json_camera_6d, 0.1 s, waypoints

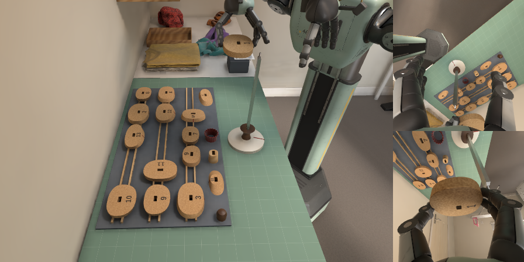R 132 -281 839, 1 99 16, 100 0 -7, 87, tips 0 -55 145, 23 48 147, 0 50 147, -23 83 143. L 327 -220 738, 10 79 61, -65 51 -56, 126, tips 0 76 145, 23 -74 147, 0 -74 147, -23 -74 147. Base. Camera 1575, 0 -74 -67
{"right": {"position": [0.132, -0.281, 0.839], "rotation": [0.071, -0.164, 0.984, 0.997, 0.000, -0.072], "gripper": 0.087, "thumb": [0.000, -0.055, 0.145], "index": [0.023, 0.048, 0.147], "middle": [0.000, 0.050, 0.147], "ring": [-0.023, 0.083, 0.143]}, "left": {"position": [0.327, -0.220, 0.738], "rotation": [0.754, 0.339, -0.563, -0.650, 0.510, -0.563], "gripper": 0.126, "thumb": [0.000, 0.076, 0.145], "index": [0.023, -0.074, 0.147], "middle": [0.000, -0.074, 0.147], "ring": [-0.023, -0.074, 0.147]}, "base": [0.000, 0.000, 0.000]}

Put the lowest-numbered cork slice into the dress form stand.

{"right": {"position": [0.177, -0.281, 0.840], "rotation": [0.074, -0.161, 0.984, 0.997, -0.001, -0.075], "gripper": 0.073, "thumb": [0.000, -0.036, 0.145], "index": [0.023, 0.035, 0.146], "middle": [0.000, 0.036, 0.146], "ring": [-0.023, 0.083, 0.143]}, "left": {"position": [0.327, -0.220, 0.738], "rotation": [0.748, 0.343, -0.568, -0.656, 0.509, -0.557], "gripper": 0.126, "thumb": [0.000, 0.076, 0.145], "index": [0.023, -0.074, 0.147], "middle": [0.000, -0.074, 0.147], "ring": [-0.023, -0.074, 0.147]}, "base": [0.000, -0.001, 0.001]}
